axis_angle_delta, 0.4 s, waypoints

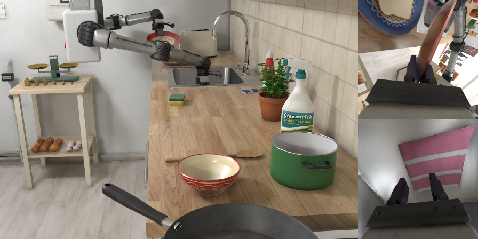R 684 -116 801, 7 -1 -100, -14 -99 0, 50. L 497 304 1096, 0 -72 -69, 0 -69 72, 13. Base. Camera 57 -2381 1415, 19 93 -32, 98 -21 -2

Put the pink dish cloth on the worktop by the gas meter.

right position: -0.1 0.3 -4.8; rotation: 0.16 0.14 0.98 0.9
left position: -0.1 0.1 0.1; rotation: -1.00 -0.03 -0.02 0.5; gripper: 0.0
base: 0.0 0.0 0.0
